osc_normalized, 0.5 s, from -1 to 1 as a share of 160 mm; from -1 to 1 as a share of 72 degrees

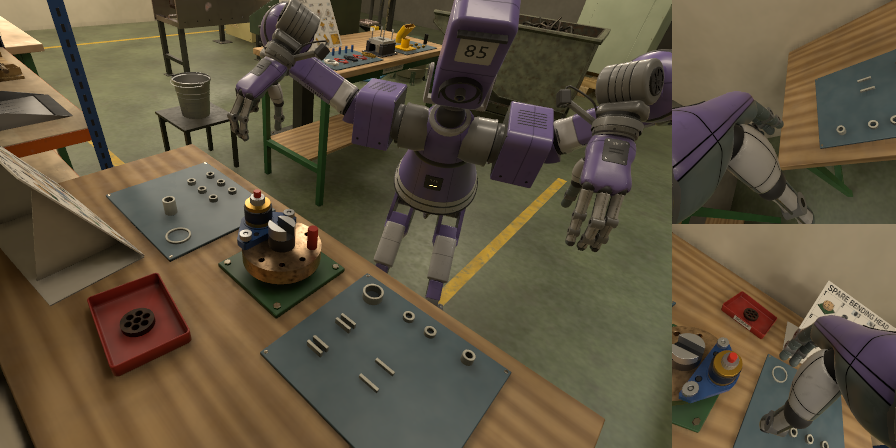R 429 -364 259, 1 0 -100, 88 -47 1, 70, tips 15 4 125, 23 89 125, 6 89 125, -10 40 66. L 487 240 256, 0 0 -100, -100 0 0, 96, tips 15 12 123, 21 -106 124, 4 -106 125, -13 -107 122. Base. Camera 1113 24 604, -77 -23 -60, -34 94 8

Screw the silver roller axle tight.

[-0.339, -0.133, 0.091, 0.000, 0.000, 0.000, -0.46, 0.000, 0.000, 0.000, 0.000, 0.000, 0.000, 0.000, 0.000, 0.000, 0.000, 0.000, 0.000, 0.000, 0.000, 0.000, 0.000, 0.000, 0.000, -1.00, 0.000, 0.000, 0.000, 0.000, 0.000, 0.000, 0.000, 0.000, 0.000, 0.000, 0.000, 0.000, 0.000, 0.000, 0.000]
